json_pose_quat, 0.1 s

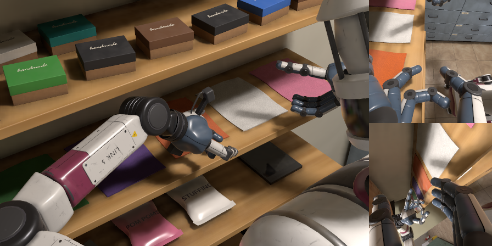R 493 -316 1092, 65 54 -53, -41 -34 -85, 84, tips 0 -93 135, 23 10 147, 0 10 147, -23 10 147. L 494 -103 1058, -5 -78 -63, -100 6 0, 34, tips 0 27 145, 23 -101 130, 0 -25 146, -23 22 98. Camera -128 432 1728, 66 -46 -60, -58 -82 -1
{"right": {"position": [0.493, -0.316, 1.092], "rotation": [0.438, -0.793, 0.370, -0.206], "gripper": 0.084, "thumb": [0.000, -0.093, 0.135], "index": [0.023, 0.010, 0.147], "middle": [0.000, 0.010, 0.147], "ring": [-0.023, 0.010, 0.147]}, "left": {"position": [0.494, -0.103, 1.058], "rotation": [0.316, 0.617, -0.658, 0.295], "gripper": 0.034, "thumb": [0.000, 0.027, 0.145], "index": [0.023, -0.101, 0.130], "middle": [0.000, -0.025, 0.146], "ring": [-0.023, 0.022, 0.098]}}

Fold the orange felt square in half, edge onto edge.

{"right": {"gripper": 0.085, "thumb": [0.000, -0.092, 0.136]}, "left": {"position": [0.537, -0.102, 1.052], "rotation": [0.306, 0.624, -0.659, 0.288], "gripper": 0.033, "thumb": [0.000, 0.026, 0.145], "ring": [-0.023, 0.022, 0.097]}}
